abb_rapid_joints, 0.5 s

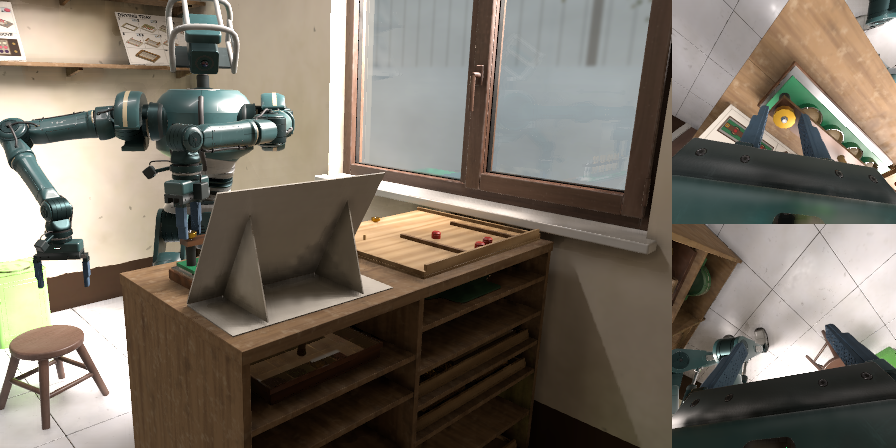R joints 47 82 -91 117 -118 55 -136, 281 -380 683, 0 0 -100, 0 -100 0, 110. L joints 91 -3 -91 40 -90 90 -73, 592 2 907, 1 1 -100, -89 45 0, 42. Torso joints 337. Base. Camera 1866 144 1244, -96 14 -25, 15 99 2
T_ROB_R: MoveAbsJ [47.3,82.5,-91.0,116.9,-118.3,55.2,-136.4], vmax, fine, tool0;
T_ROB_R: g_MoveTo 110.0;
T_ROB_L: MoveAbsJ [90.6,-3.3,-90.5,40.0,-89.8,90.1,-73.3], vmax, fine, tool0;
T_ROB_L: g_MoveTo 42.4;
Set_torso [336.7];
Set_base [0.0,0.0,0.0];

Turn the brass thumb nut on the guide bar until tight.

T_ROB_L: MoveAbsJ [90.6,-3.7,-90.6,39.2,-89.6,90.4,-38.0], vmax, fine, tool0;
